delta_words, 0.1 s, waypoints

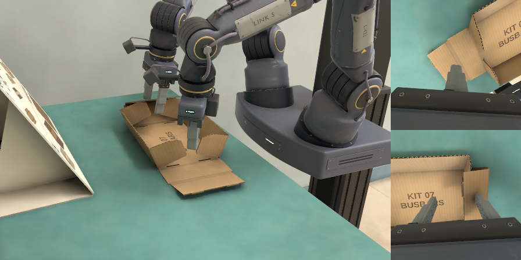R -96 417 1082, -17 99 3, -44 -10 89, 75. L 8 401 813, -2 99 14, 17 -14 98, 0. Base. Camera 1380, 1 42 91, 100 -4 0

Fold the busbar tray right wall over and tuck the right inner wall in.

R left 3 down 1 tipnear 2 L left 3 up 3 away 8 tipnear 1 cw 3 B500501500
